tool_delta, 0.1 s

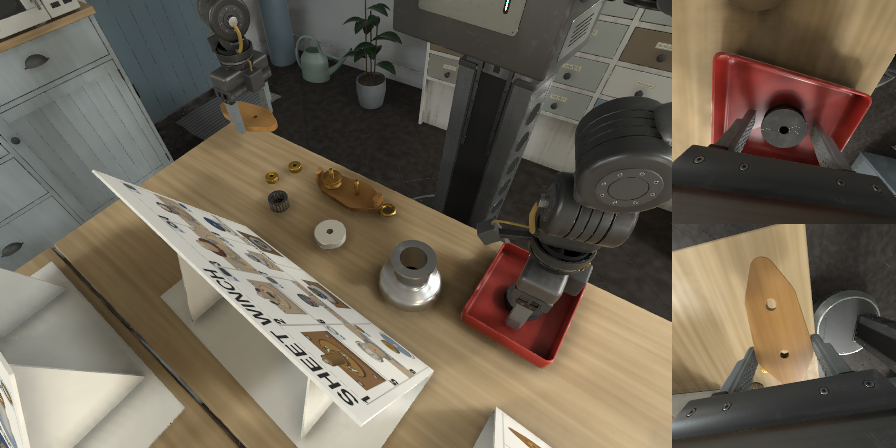R -212 452 672, 0 100 0, 59 0 81, 73. L 247 528 263, 0 100 0, 59 0 81, 76. Base. Camera 546, -6 78 63, 100 8 0

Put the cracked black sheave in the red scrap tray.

R500500500500500500490 L500501471500500500500 B500500500
